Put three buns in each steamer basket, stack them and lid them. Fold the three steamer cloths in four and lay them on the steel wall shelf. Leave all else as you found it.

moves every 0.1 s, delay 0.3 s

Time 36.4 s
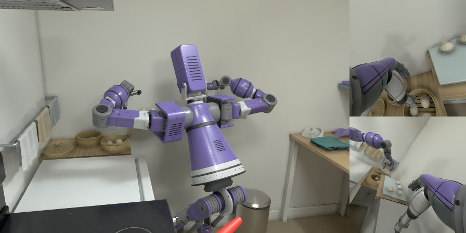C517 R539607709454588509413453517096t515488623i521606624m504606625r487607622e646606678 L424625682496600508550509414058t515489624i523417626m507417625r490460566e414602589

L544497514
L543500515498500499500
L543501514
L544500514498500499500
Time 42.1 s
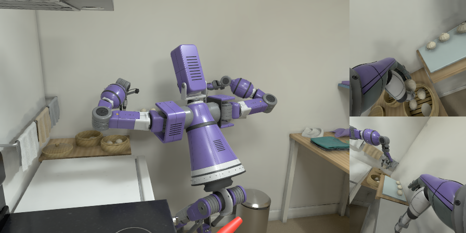C517 R539607709454588509413453517096t515488623i521606624m504606625r487607622e646606678 L424626672499600502531503405033t516478624i523431625m507430625r490459560e415604581

L495545495499505500500t499496500i500502500m500503499
L500545499500505500500
L500546500500505500500
L499543500
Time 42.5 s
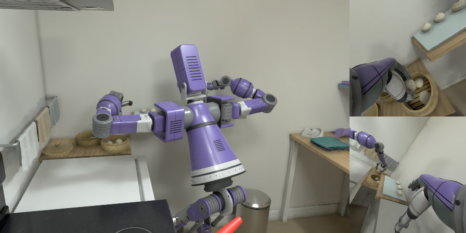C517 R539607709454588509413453517096t515488623i521606624m504606625r487607622e646606678 L418643666500600499523500403033t516478624i523431625m507430625r490459560e419609570

L499535500
L500528500501500500500
L500522500
L500514499
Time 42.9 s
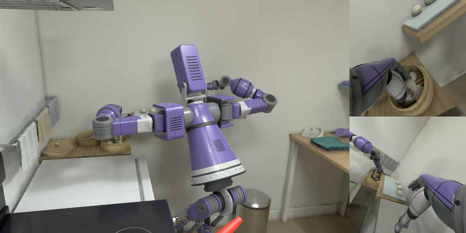C517 R539607709454588509413453517096t515488623i521606624m504606625r487607622e646606678 L418661666500600499518499402033t515479624i523432625m507430625r490459560e419611568

hold
hold
hold
L500501500
